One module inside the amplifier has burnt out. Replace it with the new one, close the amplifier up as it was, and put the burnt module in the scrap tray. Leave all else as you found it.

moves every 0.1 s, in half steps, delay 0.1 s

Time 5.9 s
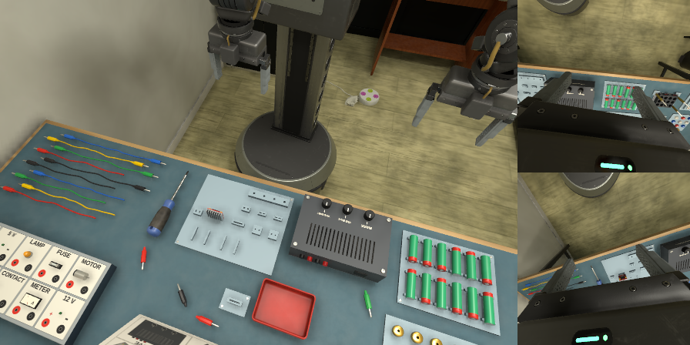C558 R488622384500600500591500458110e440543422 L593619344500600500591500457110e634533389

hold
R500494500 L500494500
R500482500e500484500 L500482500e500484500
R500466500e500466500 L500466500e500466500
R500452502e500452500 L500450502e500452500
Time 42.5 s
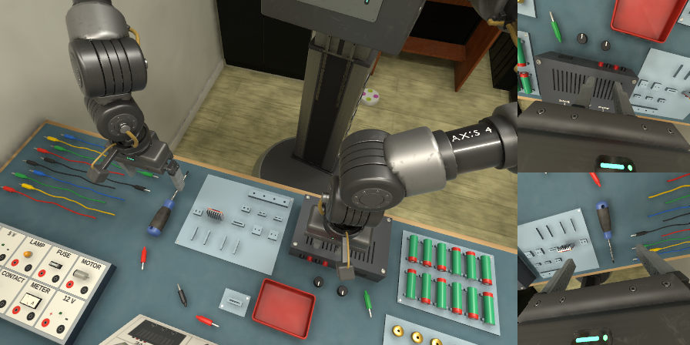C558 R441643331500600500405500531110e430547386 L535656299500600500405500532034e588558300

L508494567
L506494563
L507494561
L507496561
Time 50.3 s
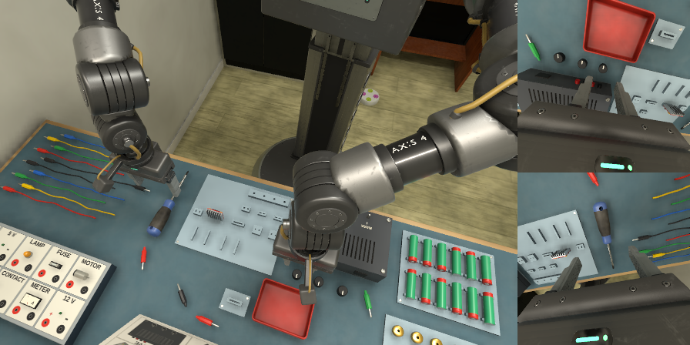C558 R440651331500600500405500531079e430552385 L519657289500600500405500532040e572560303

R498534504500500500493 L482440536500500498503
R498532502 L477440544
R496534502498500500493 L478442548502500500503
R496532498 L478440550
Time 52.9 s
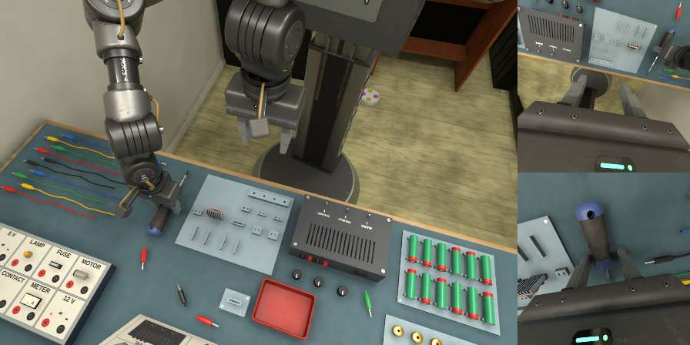C558 R438679331500600500405500531050e434574382 L502607329500600500405500532060e561520320

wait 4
R500500500498500500460
R500500500500500500460
R500500500500500500460
R500500500500500500469
hold
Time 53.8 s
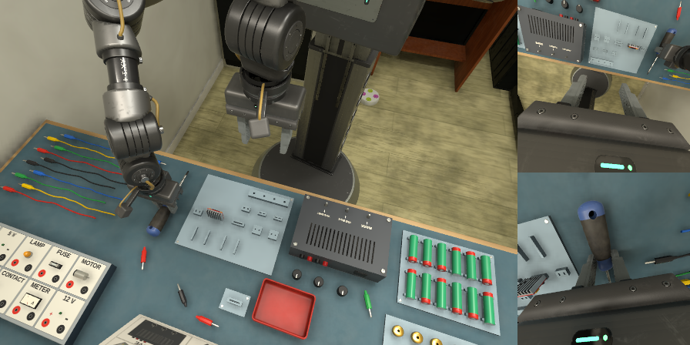C558 R438679331500600500405500531027e434574382 L502607329500600500405500532060e561520320

hold
R500484500496500502500
R500466496490500503500
R501442494481500506500
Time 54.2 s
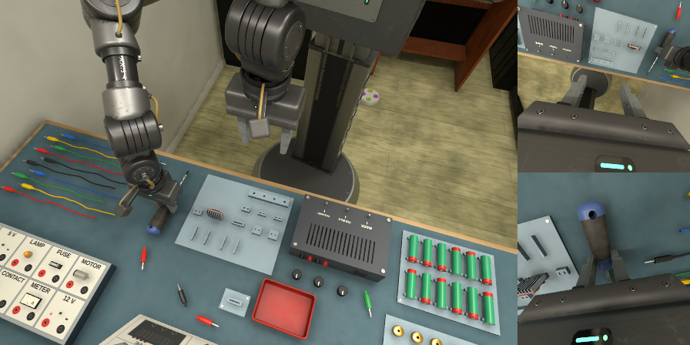C558 R438677331499600498405500531027e433573382 L502608329500600500405500532060e561520320

R507434493477500505500
R515438494475492503500
R527454493474482499500
R535466494474476499500
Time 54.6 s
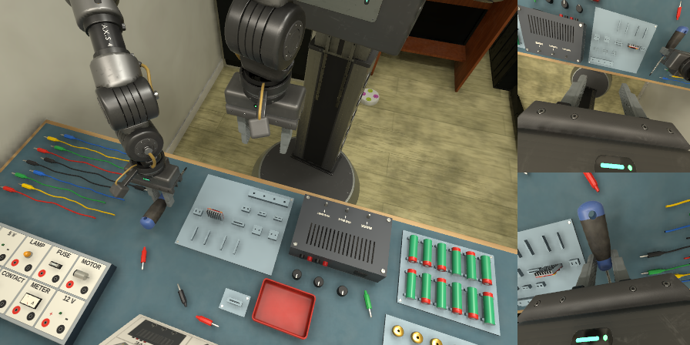C558 R439667329496599485405501530027e425564388 L502607329500600500405500532060e561520320

R537470494472476499500
R537470494472476499500
R535470494474476497500
R537468492474476497500
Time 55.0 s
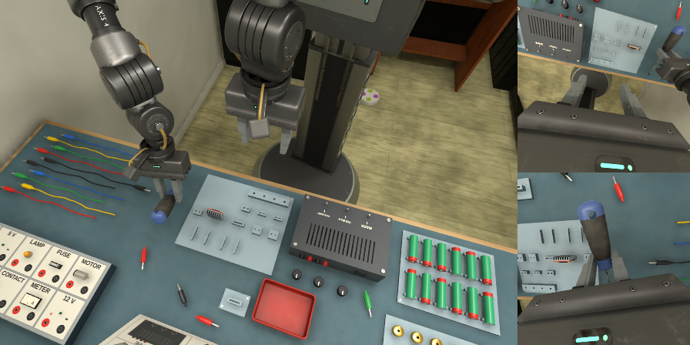C558 R447660328501593464401505511027e418561395 L502608329500600500405500532060e561520320

R537468492474476499500
R537468494472476499500
R537466494472476499500
R539468495472476497500
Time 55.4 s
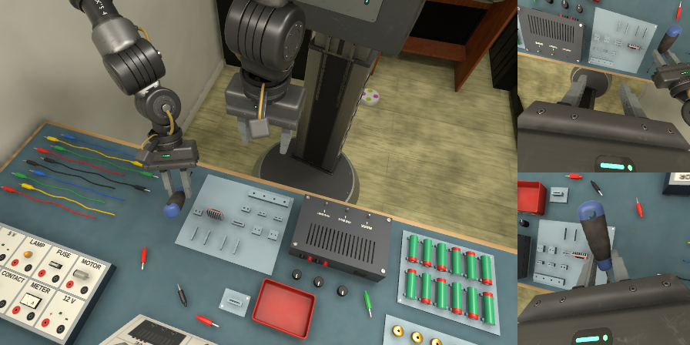C558 R454653326509585449400506494027e414560401 L502608329500600500405500532060e561520320

R539470493474476497500
R541472495474476499500
R539472497472476499500
R540472499472476499500
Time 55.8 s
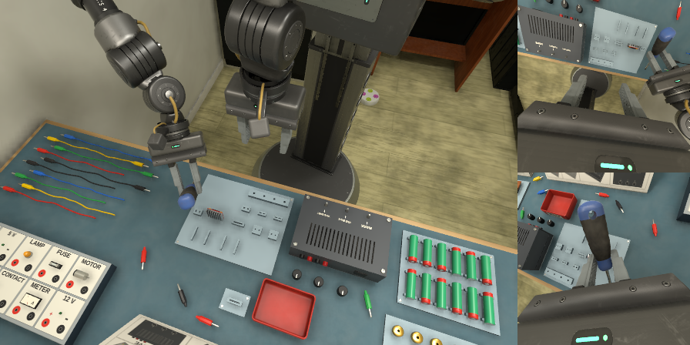C558 R462648325518575437403504476027e410563407 L502607329500600500405500532060e561520320

R538472499474476497500
R540478499477474491500
R542484499479472487500
R546490500482472484500
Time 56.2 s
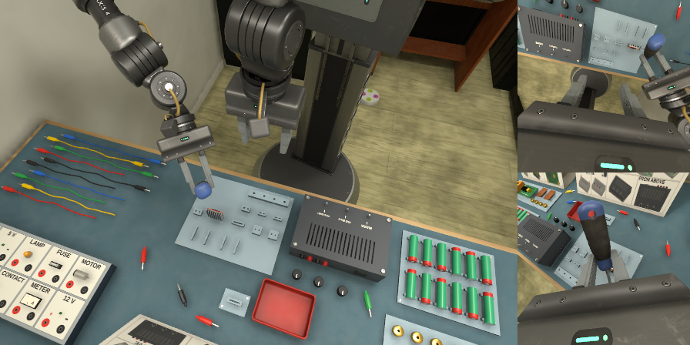C558 R469643325532563429408502460027e407568412 L502607329500600500405500532060e561520320

R548490500482472484500
R550492502484472484500e502530502
R550490504484472484500e504528498
R548492504484472484500e506532497
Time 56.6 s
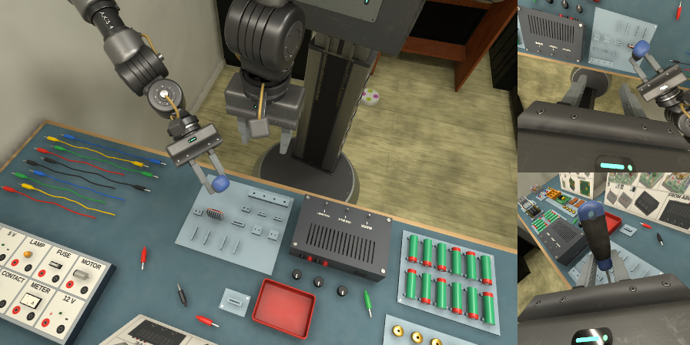C558 R478641324549552430417505445027e406574414 L502608329500600500405500532060e561520320

R548496506484472482500e511538495
R548496506484472482500e513536492
R547494508484472484500e516534488
R548494506484472484500e518536484
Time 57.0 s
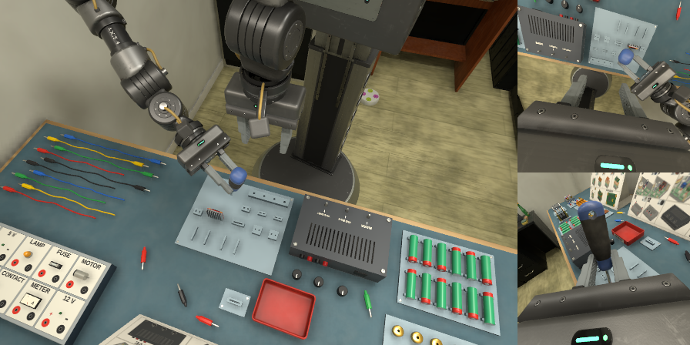C558 R488640325569536437431506428027e408581413 L502607329500600500405500532060e561520320

R548494504484472484500e520536480
R548494506484474484500e525536479
R547494508484474484500e527534477
R539492507486476484500
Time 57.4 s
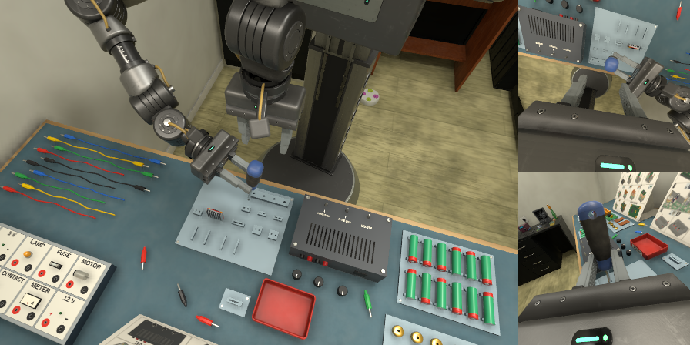C558 R498639326583521449447504415027e412588409 L502607329500600500405500532060e561520320

R534494506488480486500
R526494503491484491500
R520496504493490493500
R510500503496494498500
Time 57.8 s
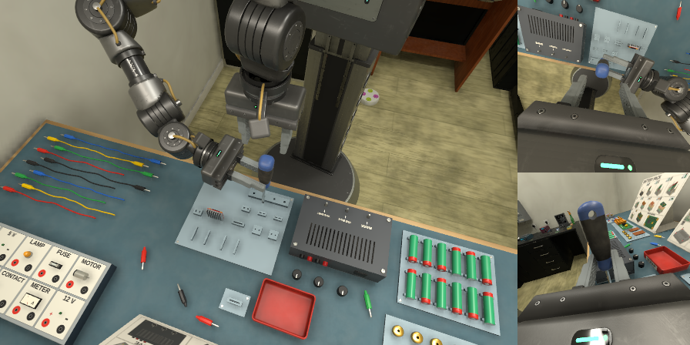C558 R504638327591510459459500409027e416593405 L502608329500600500405500532060e561520320

hold
hold
hold
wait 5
L504508498500496500503
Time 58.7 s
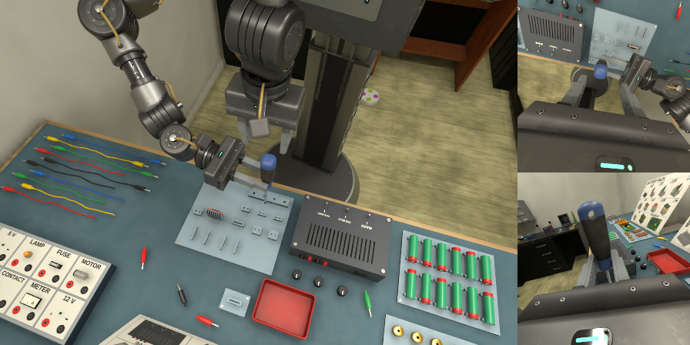C558 R505638327591509460460500408027e417594404 L502607329500600500405500532060e561520320

L506520499502490502492
R502498500 L508532497502484502500
L510540497503480504488
L508546497502486502500
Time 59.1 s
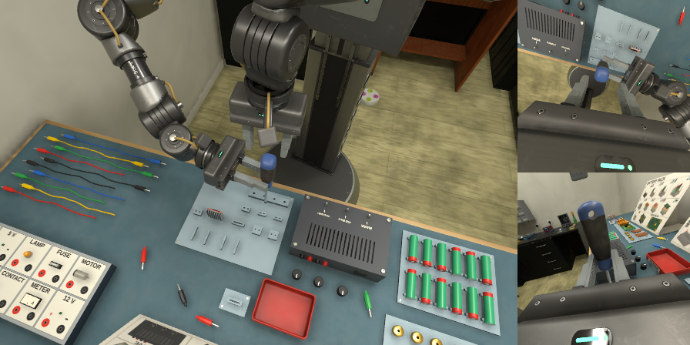C558 R505638327591509460460500408027e417594404 L503612328499600501403499524051e562523318

R500500500 L506548499
L500548502
L498548502
L498546500
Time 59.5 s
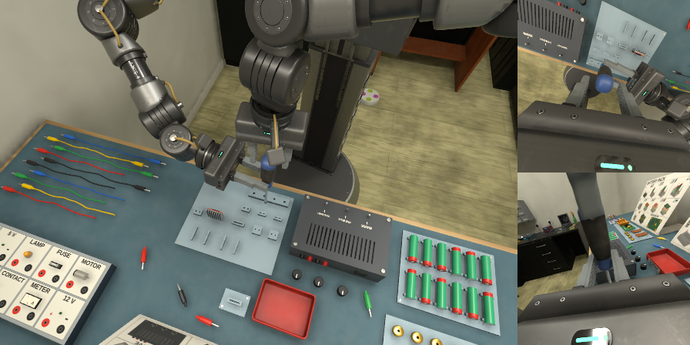C558 R505638327591509460460500408027e417594404 L504621328498600502402498520051e562530314

L500546496500500500497
L500540496500500502507
L500536498
L500526500
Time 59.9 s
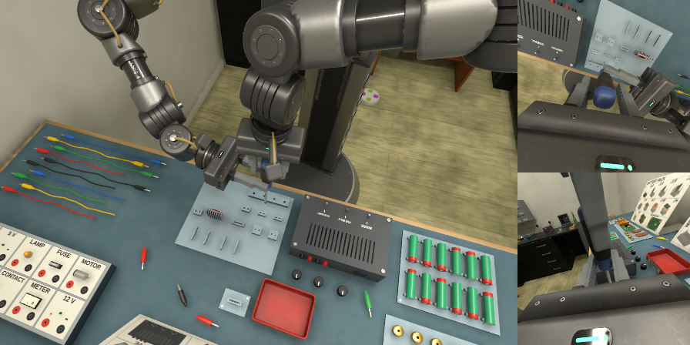C558 R505638327591509460460500408027e417594404 L503630327498600502402497520048e560536313

L500520502
hold
hold
L502500500
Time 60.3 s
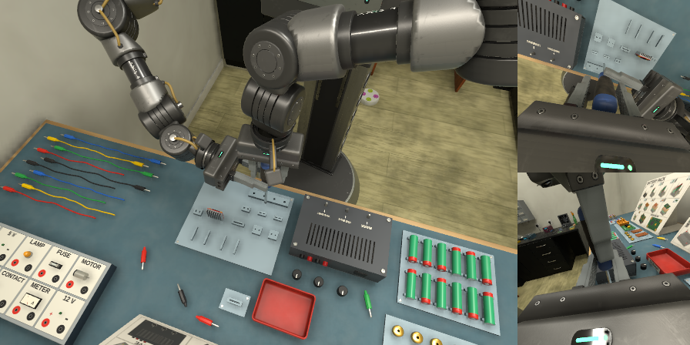C558 R505638327591509460460500408027e417594404 L503633328497600502402497520048e559539312

hold
hold
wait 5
L498500502
L496500503
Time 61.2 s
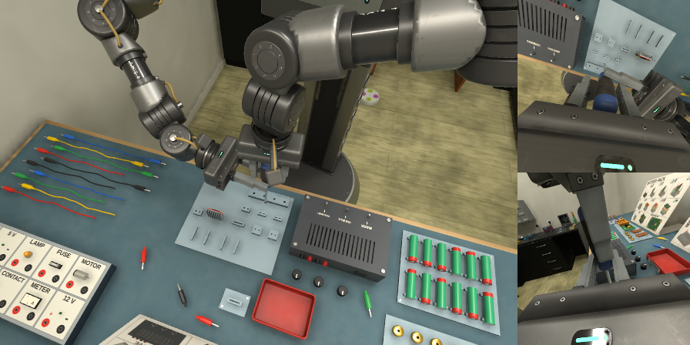C558 R505638327591509460460500408027e417594404 L504634328497600502402497520048e560539312

L496500503
hold
hold
hold
L500498500500500500460
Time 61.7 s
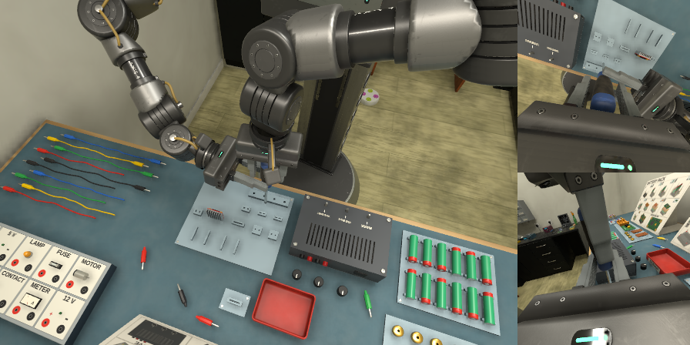C558 R505638327591509460460500408027e417594404 L503634328497600502402497520048e559539312

L500498502500500500460
L500498502500500500460
L500500502500500500470
hold
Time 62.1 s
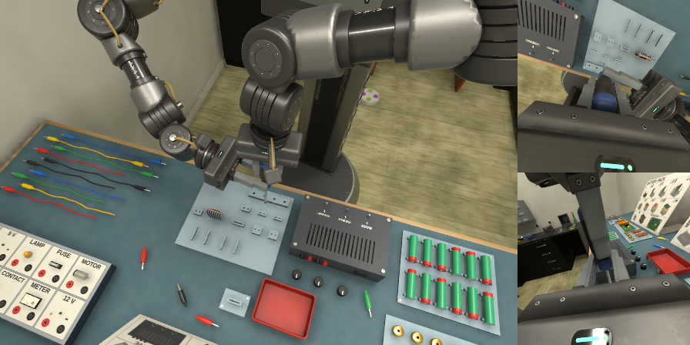C558 R505638327591509460460500408027e417594405 L503633328498600502402497520029e559539313

hold
hold
hold
R500500500500500500529
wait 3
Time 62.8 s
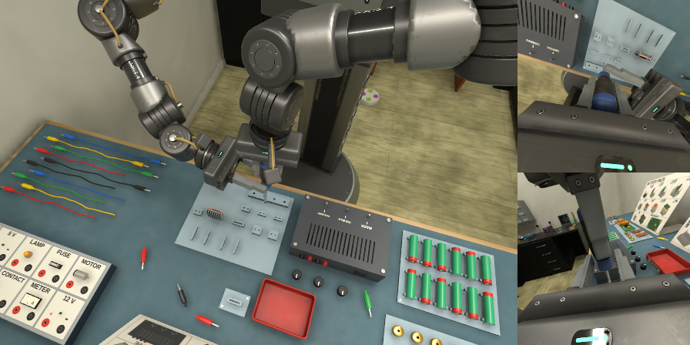C558 R505638327591509460460500408045e417594405 L503634328498600502402497520029e559539313

hold
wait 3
R489496505500500500504
R476494511500500500510
R459494519
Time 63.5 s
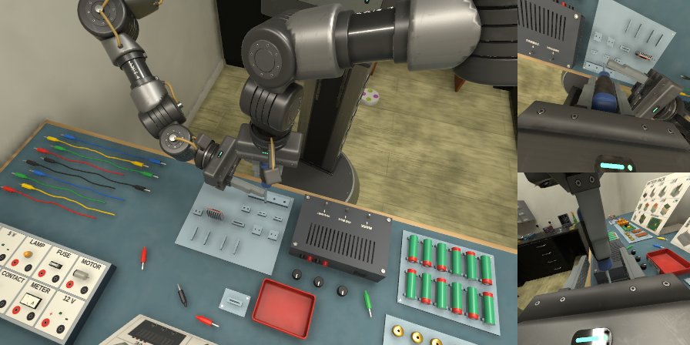C558 R505638327591509460460500408056e417594405 L503634328498600502402497520029e559539313

R451494522500500500509
R445498522502500502500
R445500520502500504512
R447506520503500508500
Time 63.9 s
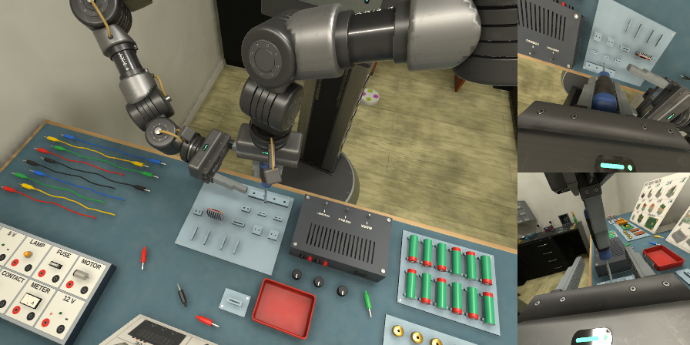C558 R497637331591509460460500408074e412591411 L503634328498600502402497520029e559539313

R447508524505500511512
R445508524507500513500
R445508520505498513508
R452506516505498513500
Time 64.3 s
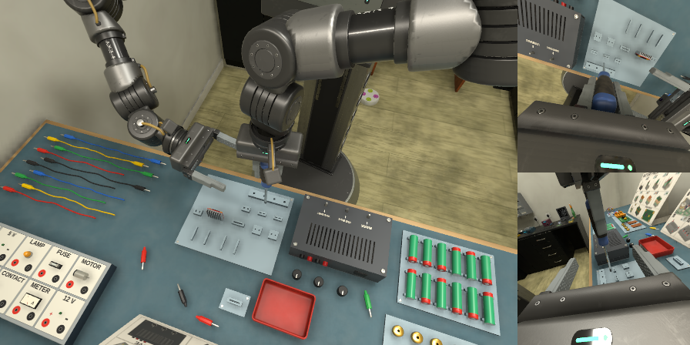C558 R485638336590517460460500409098e407586416 L503634328498600502402497520029e559539313

R460508513505500511504
R471504511503500508500
R479504508
R487502505502500502500
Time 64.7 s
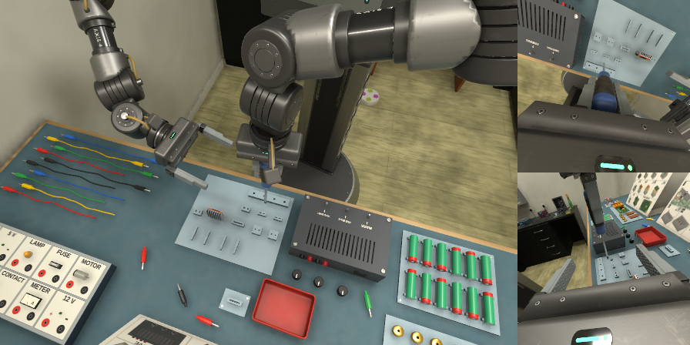C558 R476639339589525461460500408110e405581420 L503634328498600502402497520029e559539313

hold
hold
hold
hold
hold
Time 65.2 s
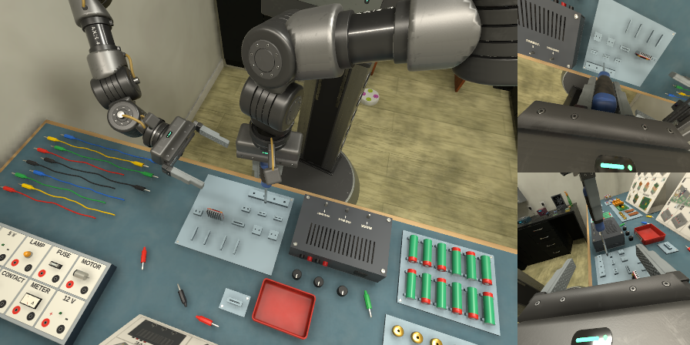C558 R475640340589526461460500408110e404581420 L503634328498600502402497520029e559539313

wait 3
L500496500500506500500
L502492500500516500500e500486504
L504488500500526500500e501480506
L506484503500534500500
L506482503498538500500
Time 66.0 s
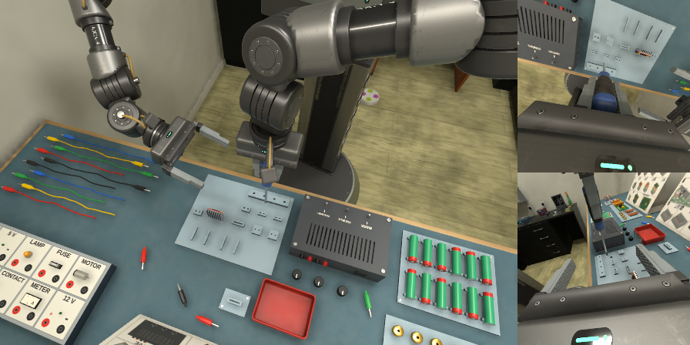C558 R475640339589526461460500408110e404581420 L503633328498600502404498527029e559537313

L506480501498538500500
L506482501498538500500
L506482501500538498500
L508482503500538498500
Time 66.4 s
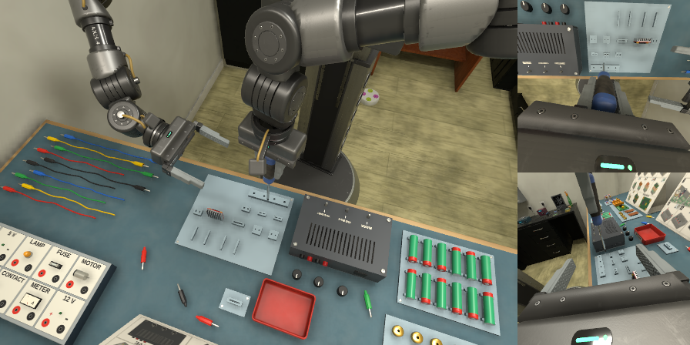C558 R475640339589526461460500408110e404581420 L504629328498600501415498553029e560533314

L506482501498538500500
L508482501498538500500
L508482501498538500500
L510484501500538500500
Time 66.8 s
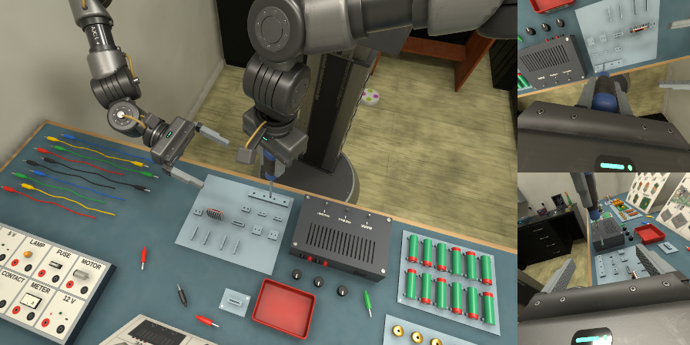C558 R475640339589526461460500408110e404581420 L506626329499600501432499573029e561529315

L510486503500538500500
L510488501500538500500e505478509
L510488501498538500500
L514492502500538500500
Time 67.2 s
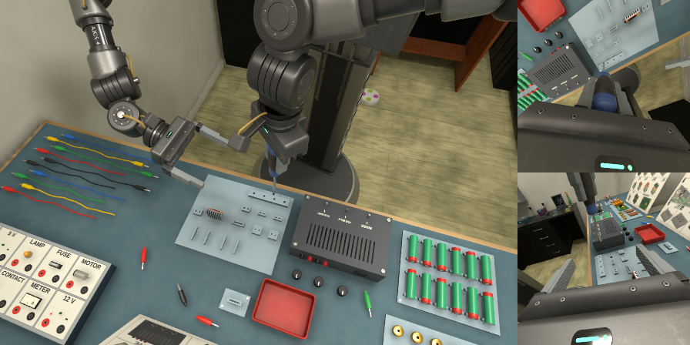C558 R475640339589526461460500408110e404581420 L507623329500600500453500588029e562526316

L518494502500536500500
L518496502500538500500
L518498504500538500500
L518498504500538500500
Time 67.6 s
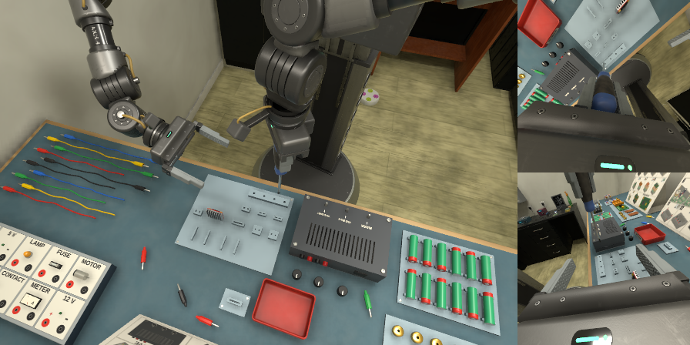C558 R475640340589526461460500408110e404581420 L510622329500600500474500597029e564523317

L518498502500538500500
L518496500500538500500
L518496500500538498500
L518498502500538498500
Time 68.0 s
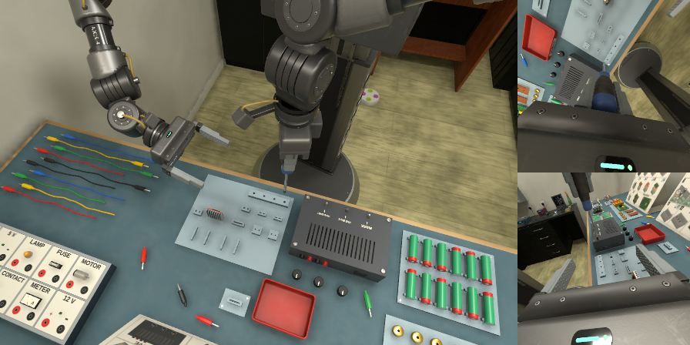C558 R475640340589526461460500408110e404581420 L514621329500600500504500600029e567521316

L518500504500538500500
L518498504500538500500
L518498502500538500500
L518498500500538500500e512486503
